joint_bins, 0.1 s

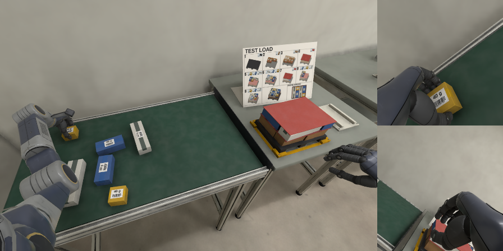R joints 92 26 -41 96 99 -88 -64, 424 -359 205, 56 44 -70, 55 43 71, 21, tips 15 28 124, 21 65 126, 4 64 125, -13 65 122, -27 67 110. L joints 42 57 7 31 9 -54 -26, 583 621 28, 0 0 -100, -90 -43 0, 49, tips 16 -14 124, 21 -78 125, 4 -78 125, -13 -78 121, -27 -76 109. Torso joints 582. Base. Camera 113 10 643, 68 8 -73, 12 -99 0

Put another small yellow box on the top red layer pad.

128 128 128 128 128 128 128 57 128 128 128 128 128 128 128 128 128 128 128 128 128 128 128 128 128 128 128 128 128 128 90 128 129 128 128 127 128 128 128 128 128 128 128 128 128 128 128 128 128 128
